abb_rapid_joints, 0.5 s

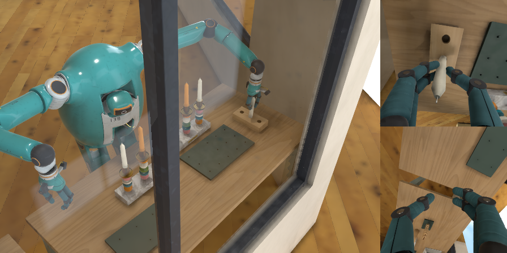R joints 66 95 -47 96 101 -96 -10, 419 -466 262, 0 0 -100, 87 50 0, 35, tips 0 -27 146, 12 25 146, -12 25 147. L joints 69 97 -83 79 -73 67 -84, 398 596 112, 0 0 -100, 18 -98 0, 10, tips 0 12 146, 12 -16 147, -12 -15 146. Torso joints 478. Base. Camera 1395 -740 1432, -55 50 -67, 67 74 1
T_ROB_R: MoveAbsJ [66.1,95.0,-46.8,95.9,100.6,-95.8,-9.8], vmax, fine, tool0;
T_ROB_R: g_MoveTo 34.6;
T_ROB_R: Set_thumb [0.0,-26.6,145.8];
T_ROB_R: Set_index [11.5,25.2,146.5];
T_ROB_R: Set_middle [-11.5,25.0,146.6];
T_ROB_L: MoveAbsJ [69.4,96.7,-83.3,79.3,-72.6,67.3,-84.3], vmax, fine, tool0;
T_ROB_L: g_MoveTo 9.8;
T_ROB_L: Set_thumb [0.0,11.7,145.6];
T_ROB_L: Set_index [11.5,-15.9,146.6];
T_ROB_L: Set_middle [-11.5,-14.6,146.4];
Set_torso [477.7];
Set_base [0.0,0.0,0.0];

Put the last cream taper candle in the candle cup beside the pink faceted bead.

T_ROB_R: g_MoveTo 34.9;
T_ROB_R: Set_thumb [0.0,-26.9,145.7];
T_ROB_R: Set_index [11.5,25.6,146.4];
T_ROB_R: Set_middle [-11.5,25.6,146.6];
T_ROB_L: MoveAbsJ [70.8,97.9,-82.2,80.0,-72.8,70.0,-84.1], vmax, fine, tool0;
T_ROB_L: g_MoveTo 0.0;
T_ROB_L: Set_thumb [0.0,3.2,142.0];
T_ROB_L: Set_index [11.5,-9.3,144.5];
T_ROB_L: Set_middle [-11.5,-8.7,144.4];
Set_base [0.0,-0.2,0.0];
